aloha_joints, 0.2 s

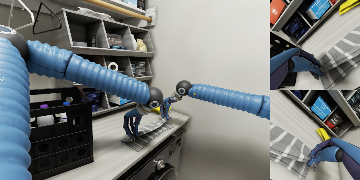R joints 95 30 -88 87 -101 62 -154, 840 -28 55, -3 -1 -100, 82 57 -3, 3, tips 14 29 144, 24 47 142, 6 47 143, -10 44 139. L joints 126 36 -122 120 83 -91 130, 627 170 56, -2 -2 -100, -61 -79 3, 3, tips 14 -29 144, 23 -45 143, 5 -48 142, -10 -42 138. Torso joints 460. Camera 26 175 432, 97 1 -24, 2 -100 5
[2.196, 0.622, -2.130, 2.096, 1.441, -1.582, 2.272, 0.02, 0.014, -0.029, 0.144, 0.023, -0.045, 0.143, 0.005, -0.048, 0.142, -0.010, -0.042, 0.138, 1.661, 0.527, -1.543, 1.527, -1.758, 1.078, -2.684, 0.03, 0.014, 0.029, 0.144, 0.024, 0.047, 0.142, 0.006, 0.047, 0.143, -0.010, 0.044, 0.139, 0.460]

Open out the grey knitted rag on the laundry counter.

[2.267, 0.626, -2.123, 2.082, 1.452, -1.624, 2.226, 0.00, 0.018, -0.071, 0.136, 0.017, -0.024, 0.131, 0.005, -0.036, 0.136, -0.010, -0.042, 0.138, 1.694, 0.520, -1.507, 1.508, -1.737, 1.072, -2.690, 0.00, 0.018, 0.071, 0.136, 0.018, 0.026, 0.131, 0.005, 0.035, 0.136, -0.010, 0.042, 0.138, 0.460]
